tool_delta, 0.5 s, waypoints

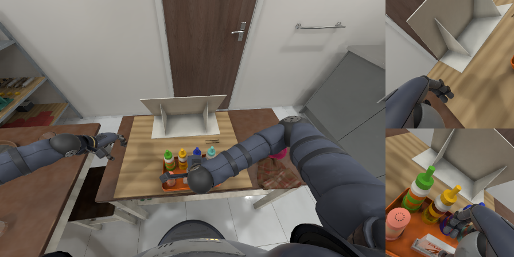R -3 582 237, -3 100 -2, -4 2 100, 28, tips 15 25 124, 24 68 125, 7 68 125, -10 40 65, -21 39 59. L -338 553 325, 0 100 0, -30 0 -95, 59, tips 15 -10 125, 24 -84 125, 7 -84 126, -10 -40 66, -22 -39 60. Base. Camera 703, 0 77 64, 100 0 0

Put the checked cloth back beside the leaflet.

R456529405500500525521t500491500i500510500m500510500r500500501l500500500 L500500500500500500501t500500500i500500500m500500500r500500500l500500500 B500500500
